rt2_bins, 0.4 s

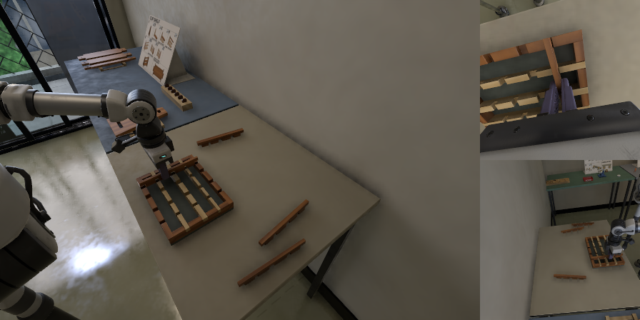R 514 247 49, 0 0 -100, 4 100 0, 7. Base. Camera 391 -282 542, 46 59 -67, 78 -62 -1

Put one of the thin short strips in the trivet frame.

0 127 128 124 128 128 128 255 128 128 128
